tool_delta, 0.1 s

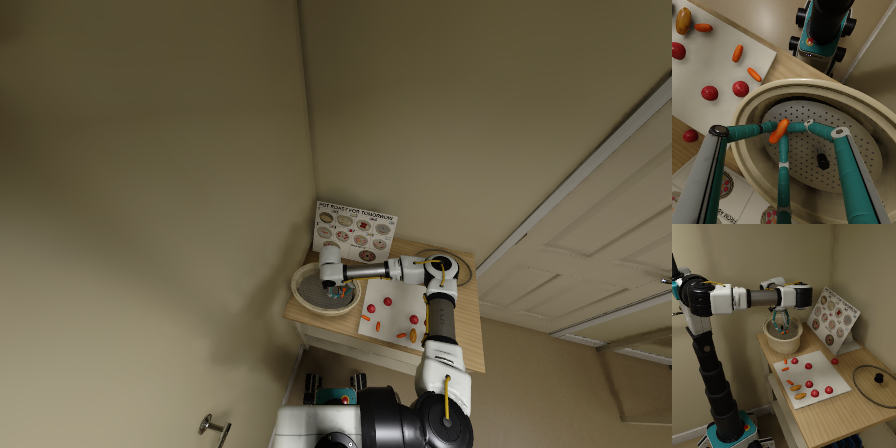R 21 1056 421, 16 99 -5, -95 16 25, 14, tips 0 -17 199, 10 6 198, -10 5 198. Base. Camera 1195, 0 79 61, 100 0 0

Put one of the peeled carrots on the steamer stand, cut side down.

R486552522501499499486t500511497i497492498m501494499
